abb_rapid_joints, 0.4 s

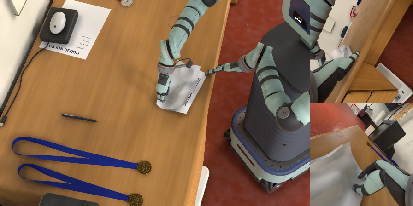R joints 35 39 -30 90 66 -68 18, 546 -195 765, 0 0 -100, 83 55 0, 10, tips 13 23 104, 13 54 104, 5 36 61. L joints 63 6 -95 103 40 -97 95, 294 -130 743, 19 15 -97, -64 77 -1, 24, tips 47 -87 63, 22 -119 83, 3 -128 86. Torso joints 229. Camera 953 576 2253, -21 -45 -87, -85 52 -6
T_ROB_R: MoveAbsJ [35.0,39.0,-29.8,90.4,65.6,-67.8,18.1], vmax, fine, tool0;
T_ROB_R: g_MoveTo 9.8;
T_ROB_R: Set_thumb [12.9,22.9,104.2];
T_ROB_R: Set_index [13.4,54.4,104.4];
T_ROB_R: Set_middle [5.5,36.2,61.1];
T_ROB_L: MoveAbsJ [63.5,5.9,-94.5,103.1,39.8,-96.8,95.2], vmax, fine, tool0;
T_ROB_L: g_MoveTo 24.3;
T_ROB_L: Set_thumb [47.2,-86.9,62.8];
T_ROB_L: Set_index [21.9,-119.2,83.2];
T_ROB_L: Set_middle [3.5,-128.4,86.3];
Set_torso [228.6];

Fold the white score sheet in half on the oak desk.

T_ROB_R: MoveAbsJ [35.0,39.3,-29.7,90.9,65.7,-68.0,18.3], vmax, fine, tool0;
T_ROB_R: g_MoveTo 29.1;
T_ROB_R: Set_thumb [12.5,8.3,105.2];
T_ROB_R: Set_index [12.3,70.7,106.0];
T_ROB_R: Set_middle [5.5,36.3,61.4];
T_ROB_L: MoveAbsJ [63.3,8.0,-94.2,106.4,40.7,-97.4,96.0], vmax, fine, tool0;
T_ROB_L: g_MoveTo 22.6;
T_ROB_L: Set_thumb [47.0,-87.2,62.4];
T_ROB_L: Set_index [23.0,-120.3,80.5];
T_ROB_L: Set_middle [4.5,-127.0,87.9];
